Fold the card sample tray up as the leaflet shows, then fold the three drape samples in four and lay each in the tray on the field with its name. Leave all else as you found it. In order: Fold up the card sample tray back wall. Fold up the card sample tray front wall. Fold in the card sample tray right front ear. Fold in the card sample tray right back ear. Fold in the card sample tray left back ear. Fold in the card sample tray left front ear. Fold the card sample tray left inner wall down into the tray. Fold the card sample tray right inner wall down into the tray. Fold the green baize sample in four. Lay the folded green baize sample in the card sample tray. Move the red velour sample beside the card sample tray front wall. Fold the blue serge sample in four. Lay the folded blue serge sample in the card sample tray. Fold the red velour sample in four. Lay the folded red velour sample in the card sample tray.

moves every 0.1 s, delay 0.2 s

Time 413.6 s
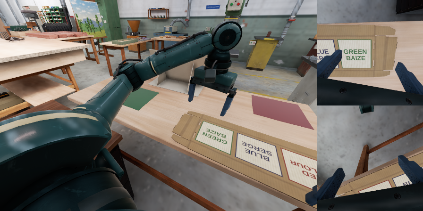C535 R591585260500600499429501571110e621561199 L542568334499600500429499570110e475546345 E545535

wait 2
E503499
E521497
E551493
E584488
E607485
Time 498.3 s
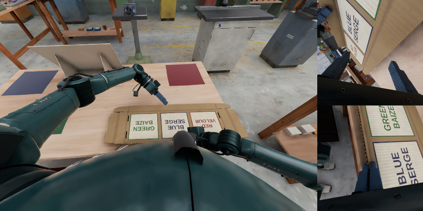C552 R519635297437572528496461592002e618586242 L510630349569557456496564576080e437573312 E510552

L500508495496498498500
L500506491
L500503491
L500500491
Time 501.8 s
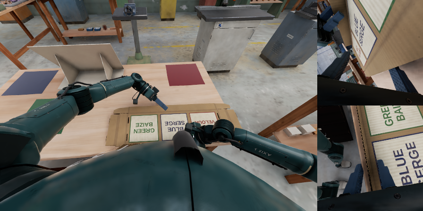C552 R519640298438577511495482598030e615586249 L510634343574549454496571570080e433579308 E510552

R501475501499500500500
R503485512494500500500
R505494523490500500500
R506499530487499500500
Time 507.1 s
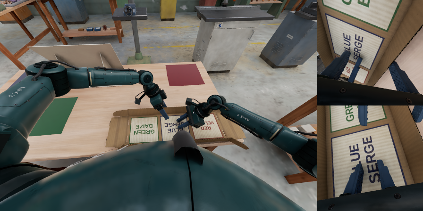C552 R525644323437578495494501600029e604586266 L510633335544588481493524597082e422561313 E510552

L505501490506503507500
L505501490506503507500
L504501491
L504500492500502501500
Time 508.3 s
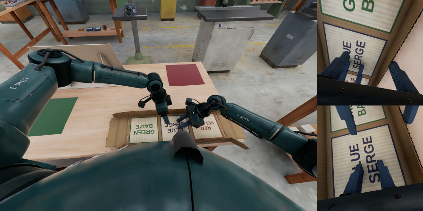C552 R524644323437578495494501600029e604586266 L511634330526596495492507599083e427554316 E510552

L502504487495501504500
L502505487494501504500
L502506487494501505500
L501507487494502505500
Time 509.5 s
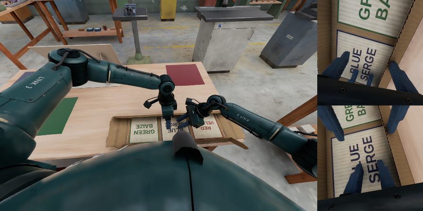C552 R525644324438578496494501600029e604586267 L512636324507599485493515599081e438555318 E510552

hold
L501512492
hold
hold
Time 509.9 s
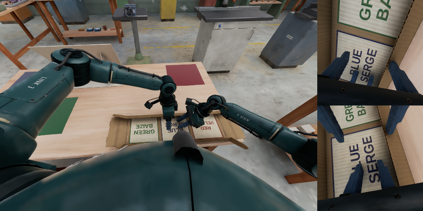C552 R525644324438578496494501600029e604586267 L512637324505599486493515599081e440555319 E510552

hold
hold
hold
hold
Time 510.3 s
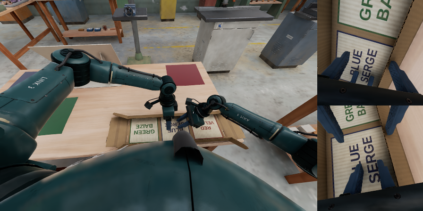C552 R525644324438578496494501600029e604586267 L512637324505599486493515599081e440555319 E510552

hold
hold
hold
hold
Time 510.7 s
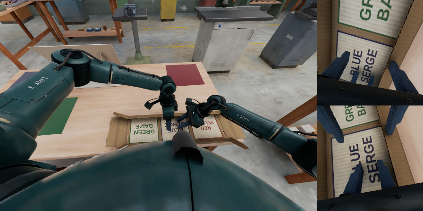C552 R525644324438578496494501600029e604586267 L512637324505599485493515599081e440555318 E510552

L501510493495501499500
hold
hold
hold
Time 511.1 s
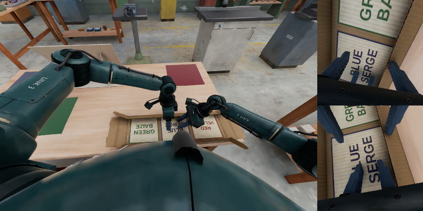C552 R525644324438578496494501600029e604586267 L512637323505599485493515599081e440555318 E510552

hold
hold
hold
hold
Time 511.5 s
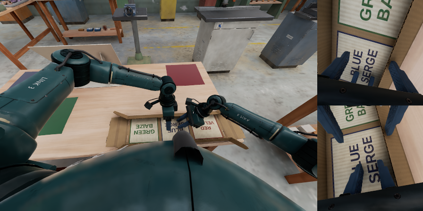C552 R525644324438578496494501600029e604586267 L512637323505599485493515599081e440555318 E510552

hold
hold
hold
L502505496496501499500
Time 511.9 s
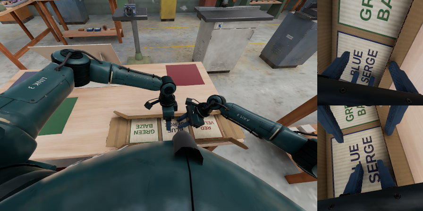C552 R525644324438578496494501600029e604586267 L512638323505599485493515599081e440555318 E510552

L502501498497500499500
L502497502499500499500
L501495505501500500500
L501495509502501500500e500492501
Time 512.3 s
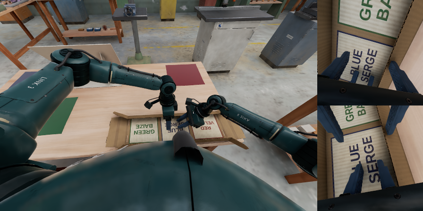C552 R525644323437578496494501600029e604586266 L512637324506599485493515599081e440555318 E510552

L500496512503501500500
L500497514503500500500
L500498513503500500500
L500497512503500500500
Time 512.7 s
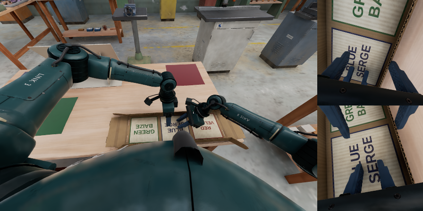C552 R524644323437578496494501600029e604586267 L512634328505599491494510599081e440552319 E510552

L499495511503500501500
L493491505505500503500
L486487497507500505500
L477484490505500504500
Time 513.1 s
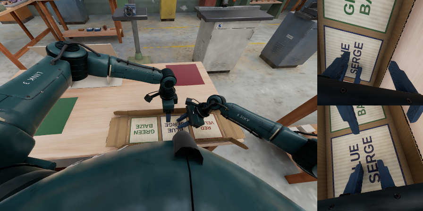C552 R525644323437578496494501600029e604586267 L511632332504600496494505600080e440550319 E510552

L472485487
L480491491
L492498497
L500501501499500501500
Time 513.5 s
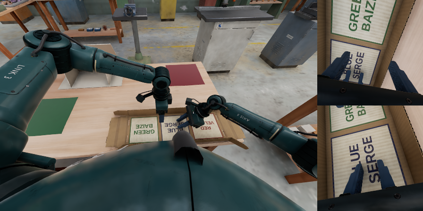C552 R525644324437578496494501600029e604586267 L502625328500600502494498600080e433544319 E510552

hold
hold
hold
hold
L501502502
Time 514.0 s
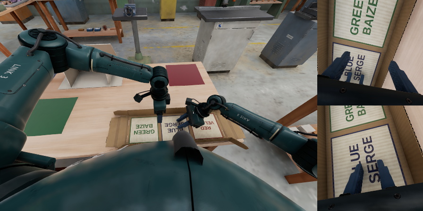C552 R525644324437578496494501600029e604586267 L501625327499600501493499600080e431543318 E510552

L501502503e502496501
Re498502500 Le501497500
hold
hold
hold
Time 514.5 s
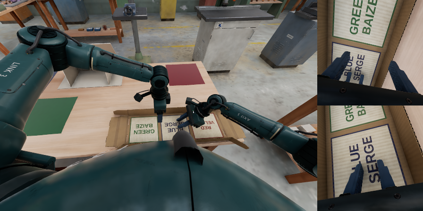C552 R524644323437578496494501600029e604586267 L501625328499600501494499600080e431543318 E510552

L485502506500500500460
L469503511500500500460
L461504514500500500460
L462504514499500500460
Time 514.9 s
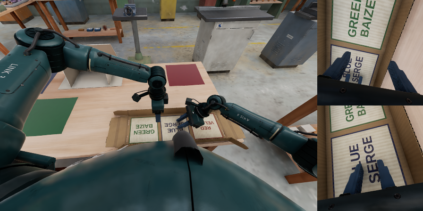C552 R524644323437578496494501600029e604586267 L497625329499600501494498600073e429543318 E510552

L463503513499500500460e471496490
L464503513500500501460
L463502514500500501460
L463502515499500500467
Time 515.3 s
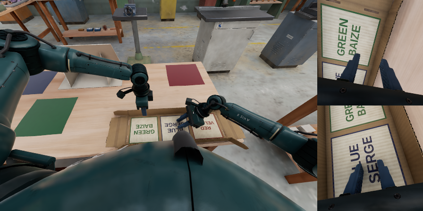C552 R524644323437578496494501600029e604586267 L481626334500600501494499600037e416542314 E510552

L463502514
L463503513
L465506513500500501500e482498489
L466509513
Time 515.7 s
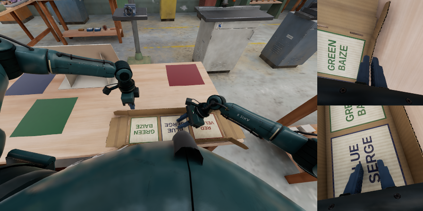C552 R525644323437578496494501600029e604586267 L465627339500600501494499600001e405542309 E510552

L466510513
L468512511
L480519507
L492526503
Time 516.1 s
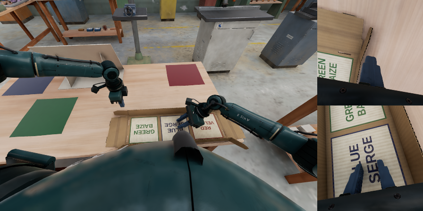C552 R525644323437578496494501600029e604586267 L451630344499600501494499600000e398542304 E510552

L499523500
L498514498
L497507491
L495504484
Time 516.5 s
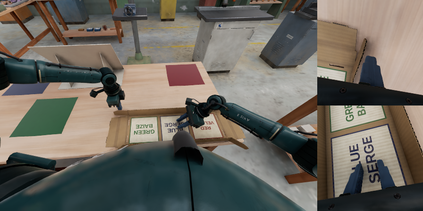C552 R524644323437578496494501600029e604586267 L447638344499600501494499600000e397546303 E510552

L497501481e490496492
L500500481e493496494
L504500480e494497495
L507501481e495499496
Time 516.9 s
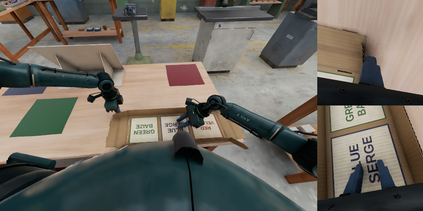C552 R525644324437578496494501600029e604586267 L446639338499600501494499600000e394546300 E510552

L510501483e500500500
L512501485
L509501491
hold
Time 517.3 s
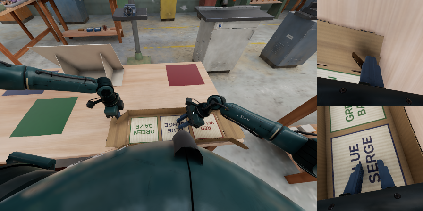C552 R525644323437578496494501600029e604586267 L449639330499600501494499600000e392546299 E510552

hold
hold
L508501497
L516501493
L520501493
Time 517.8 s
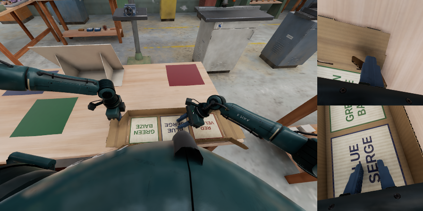C552 R525644324437578496494501600029e604586267 L450639328499600501494499600000e393546299 E510552

L521501496
L521502500
L521501503
L520500507
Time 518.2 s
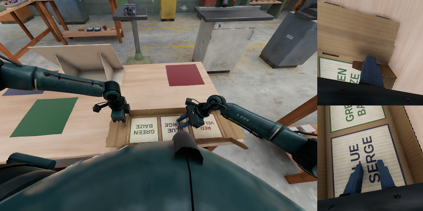C552 R525644324437578496494501600029e604586267 L457639325499600501494499600000e397547303 E510552

L520500510
L518501513
L515501515
L508500511
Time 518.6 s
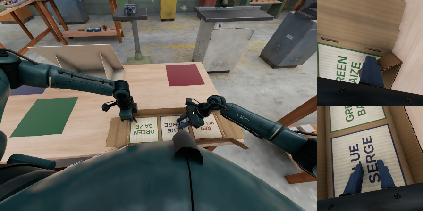C552 R525644324437578496494501600029e604586267 L466639327499600501494499600000e403548307 E510552

hold
L500501502
L499501500
L493501495e494497497
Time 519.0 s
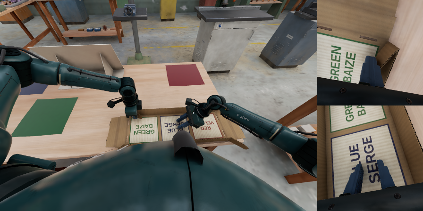C552 R524644324437578496494501600029e604586267 L470639331499600501494499600000e407549310 E510552

L487501489e487496493
L482502487e483496490
L480502489
L478502494
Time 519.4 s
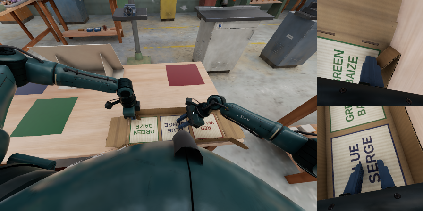C552 R524644324437578496494501600029e604585267 L467639328499600501494499600000e405548308 E510552

L478500498
L481494502
L486486504
L492481504
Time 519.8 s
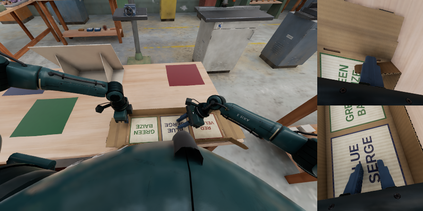C552 R525644324437578496494501600029e604586267 L458639325499600501494499600000e397547303 E510552

L497480503
L499487501
hold
hold
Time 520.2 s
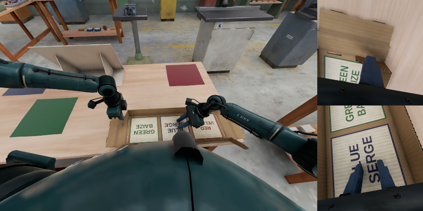C552 R525644324437578496494501600029e604586267 L454632326499600501494499600000e392543299 E510552

hold
L502501485498500500500
L504501468496500500500e495498496
L504501458495500500500
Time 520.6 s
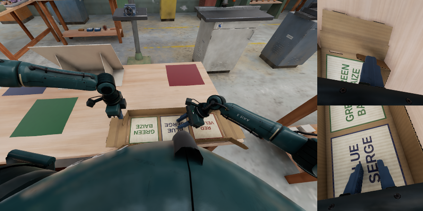C552 R524644324437578496494501600029e604586267 L454631325499600501494499600000e392543299 E510552

L504500457495500499500
L504500457494500499500
L504500458494500500500
L503501459495500500500
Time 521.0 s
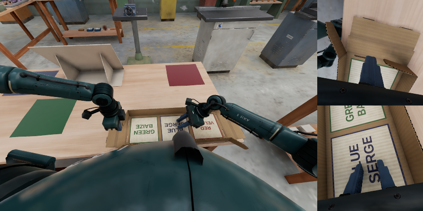C552 R524644324437578496494501600029e604586267 L456631307500600494494506600000e389543296 E510552

L503501460495500500500e499505498
L504501460494500500500e500503501
L505503463495500500500
L504513476
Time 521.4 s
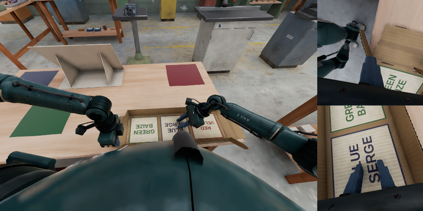C552 R525643324437578496494501600029e604585267 L457630290500599487494513599000e388545295 E510552

L501523491498500500500
L499521500e499515498
L497514503e496512494
L492505508
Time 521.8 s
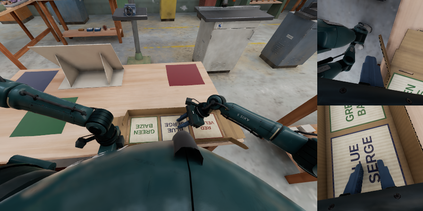C552 R524644324437578496494501600029e604586267 L458636281500599483494517598000e390549296 E510552

L486501512
L485500515
L486501517
L490501520
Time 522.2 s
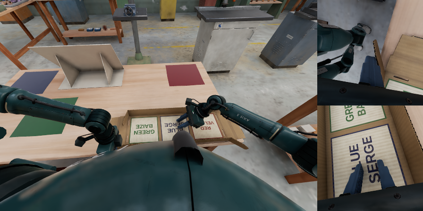C552 R524644324437578496494501600029e604586267 L454639284500599483494517598000e387551292 E510552

L493501522
L497501522
L500501522
L504500522
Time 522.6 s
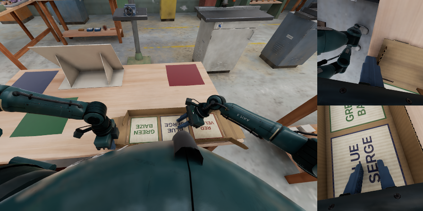C552 R524644324437578496494501600029e604586267 L450639292500599483494517598000e384549290 E510552

L506500521
L510501520
L512501517
L509501511
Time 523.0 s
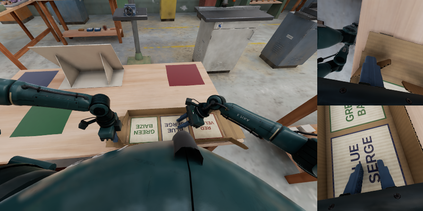C552 R524644324437578496494501600029e604586267 L451639300500599483494517598000e386549293 E510552

hold
hold
hold
hold
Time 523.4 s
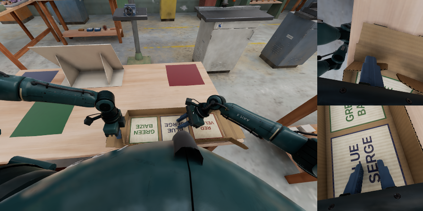C552 R525644324437578496494501600029e604586267 L454639303500599483494517598000e390549296 E510552

L508501506
L515501510e513499513
L519500510e517498516
L520500506
L521501502
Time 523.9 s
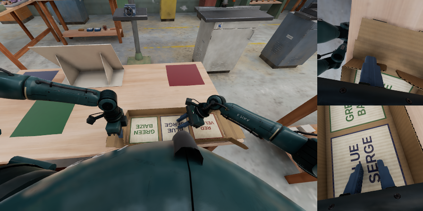C552 R525644324437578496494501600029e604586267 L457639305500599483494517598000e392549299 E510552

L521501499
L521501495
L519500491
L517500488
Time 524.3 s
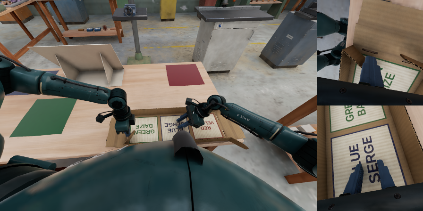C552 R525644324437578496494501600029e604586267 L466639306500599483494517598000e399550304 E510552

L515501488
L509501492
hold
hold
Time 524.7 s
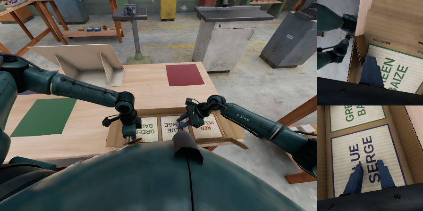C552 R525644324437578496494501600029e604586267 L473639301500599483494517598000e404552307 E510552

L499501502
L493501509
L486501516
L479500517
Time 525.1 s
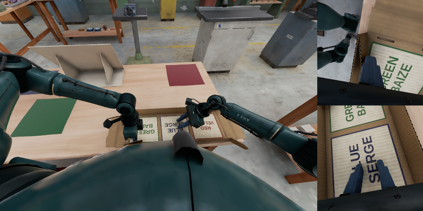C552 R524644324437578496494501600029e604586267 L473639300500599483494517598000e405552308 E510552

L476500512
L475500506
L475499502500500500500
L479493499e482491486
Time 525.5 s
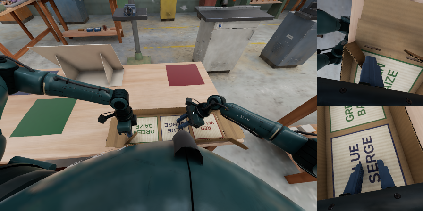C552 R525644324437578496494501600029e604586267 L466638306500599483494517598000e399551304 E510552

L485485498e485488488
L493480499e490487492
L498480500e494490495
L501487501e498496498
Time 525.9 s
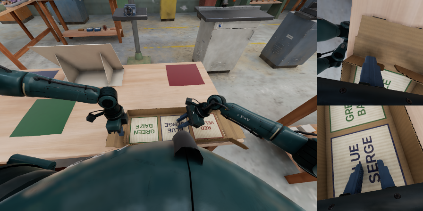C552 R525644324437578496494501600030e604585267 L457635305501599484494516598000e391547298 E510552

Le499500499
hold
hold
hold
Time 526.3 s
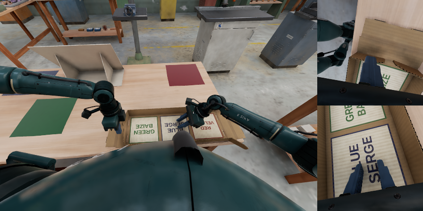C552 R524644324437578496494501600030e604586267 L456629305500599483494517598000e389545296 E510552

hold
R501501499500500498470 L510499507503500500540
R502486499 L521497513506500500540
R512467501 L527495515508500501540
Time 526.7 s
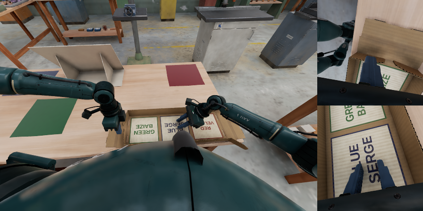C552 R525644324438578496494501600029e604586267 L457630305500599484494516598000e389545296 E510552

R524457501500502499500 L526493514508500501540
R527470496498507497500 L526493514508500500540e521495517
R524488491495513495500 L527495514508500500533
R523499489494516494500 L531499511
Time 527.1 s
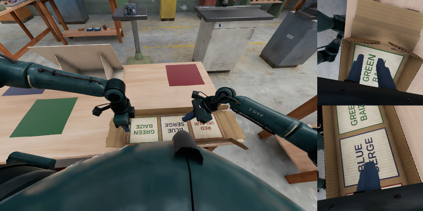C552 R531631323439579497497501600000e609580265 L467627311499600494494506600032e396545302 E510552

R523501489495517494500 L535502507
R523501489495517494500 L538503505
R523501489494517494500 L538503506
R522501488494517494500 L537502506e537502514
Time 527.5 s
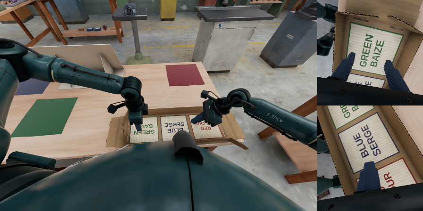C552 R541630319446584504520508598000e617576258 L480627315499600500494500600060e408545310 E510552

R522500486494517494500 L537502505
R522500486494517494500 L538502504
R523501486494517494500 L538503504
R523501487495517493500 L537503504
